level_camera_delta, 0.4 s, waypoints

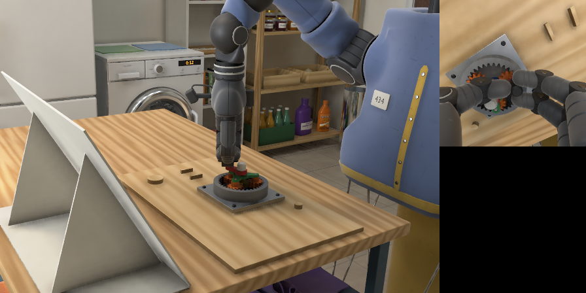R 29 378 1056, 2 100 4, 3 -4 100, 0, tips 0 -13 158, 15 9 159, -15 9 159. Camera 450, 1 31 95, 100 -3 0

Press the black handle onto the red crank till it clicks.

R500498500500500500526t500489501i500516501m500516501
